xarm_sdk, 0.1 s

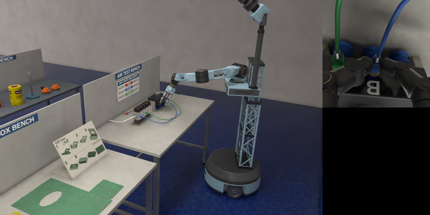R 779 -50 100, 38 -7 -92, 20 98 1, 9, tips 0 -17 175, 30 95 176, 0 15 177, -30 95 176. Base. Camera 538 3015 1247, 9 -92 -37, -99 -10 2
arm.set_servo_cartesian([779.0, -50.1, 100.2, 179.4, 23.0, 168.0])
arm.set_gripper_position(49)
arm.move_thumb(0.0, -16.8, 174.5)
arm.move_index(30.3, 94.9, 176.4)
arm.move_middle(0.0, 15.2, 177.3)
arm.move_ring(-30.3, 94.7, 175.9)
base.move(0.0, 0.0, 0.0)

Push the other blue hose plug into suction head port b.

arm.set_servo_cartesian([790.7, -54.7, 98.1, 179.4, 23.3, 168.0])
arm.set_gripper_position(0)
arm.move_thumb(0.0, 11.2, 160.1)
arm.move_index(30.3, 94.4, 176.4)
arm.move_middle(0.0, -29.1, 149.4)
arm.move_ring(-30.3, 94.8, 175.8)
base.move(0.1, 0.0, 0.0)
